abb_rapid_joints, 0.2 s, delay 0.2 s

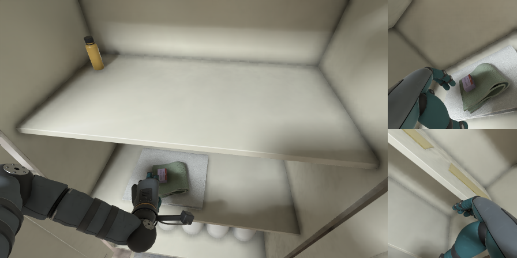R joints 170 16 -88 76 107 -108 62, 291 -35 1314, 32 -8 -94, 94 -6 33, 96, tips 15 -12 123, 21 106 124, 4 106 125, -13 107 122, -28 104 102. L joints 66 40 -124 114 -6 -88 128, 419 173 662, 33 10 -94, -90 -28 -35, 70, tips 15 -4 124, 24 -89 126, 7 -89 126, -10 -40 66, -21 -39 59. Torso joints 619. Camera 134 12 1263, 70 9 -71, 13 -99 0
T_ROB_R: MoveAbsJ [169.5,15.9,-87.8,75.8,107.3,-108.4,62.3], vmax, fine, tool0;
T_ROB_R: g_MoveTo 96.0;
T_ROB_R: Set_thumb [14.9,-12.0,123.1];
T_ROB_R: Set_index [21.1,105.6,124.2];
T_ROB_R: Set_middle [3.9,106.3,125.3];
T_ROB_R: Set_ring [-12.5,106.7,121.6];
T_ROB_R: Set_little [-28.2,104.4,102.2];
T_ROB_L: MoveAbsJ [65.7,39.8,-124.4,113.8,-6.3,-87.7,128.4], vmax, fine, tool0;
T_ROB_L: g_MoveTo 70.1;
T_ROB_L: Set_thumb [15.0,-4.0,124.5];
T_ROB_L: Set_index [24.1,-89.1,125.6];
T_ROB_L: Set_middle [6.8,-89.2,125.5];
T_ROB_L: Set_ring [-10.0,-40.1,65.7];
T_ROB_L: Set_little [-21.1,-39.4,59.3];
Set_torso [619.2];

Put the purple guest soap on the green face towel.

T_ROB_L: MoveAbsJ [60.4,41.0,-122.8,119.2,-11.2,-95.4,127.6], vmax, fine, tool0;
T_ROB_L: g_MoveTo 70.3;
T_ROB_L: Set_thumb [15.2,-3.8,124.4];
T_ROB_L: Set_middle [6.7,-89.7,125.6];
T_ROB_L: Set_ring [-10.0,-40.2,65.5];
T_ROB_L: Set_little [-21.6,-39.4,58.7];
